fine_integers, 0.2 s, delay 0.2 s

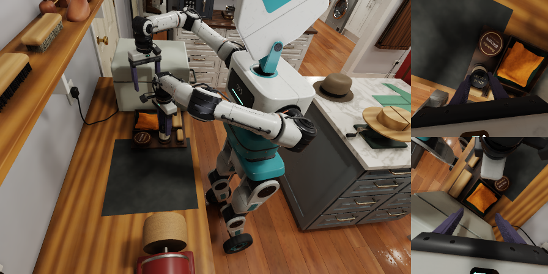R 449 -300 230, 0 0 -100, 94 35 0, 95. L 401 -141 90, 0 0 -100, 35 -94 0, 49. Base. Camera 529 623 830, -29 -65 -71, -95 30 11
44915,-30000,23037,-17898,-25792,-37,9472,40125,-14108,9017,-30873,-5600,2,4939,0,0,0

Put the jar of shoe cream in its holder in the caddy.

44912,-30001,23043,-17899,-25791,-37,9473,40024,-14069,7396,-30870,-5600,-1,4004,0,-1,1
